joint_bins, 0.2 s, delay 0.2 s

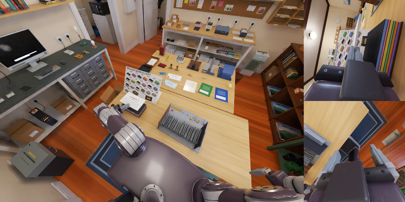R joints 50 11 19 122 0 28 -16, 255 -417 307, 1 -1 -100, -56 -83 0, 94. L joints 81 103 4 50 -108 -98 -66, 327 513 125, 88 -48 1, -1 -3 -100, 5. Torso joints 905. Base. Head 33 54. Camera 3 42 918, 50 32 -81, 54 -84 0

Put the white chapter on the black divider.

128 128 128 128 128 128 128 255 129 149 122 108 130 127 132 0 128 128 128 128 128 128
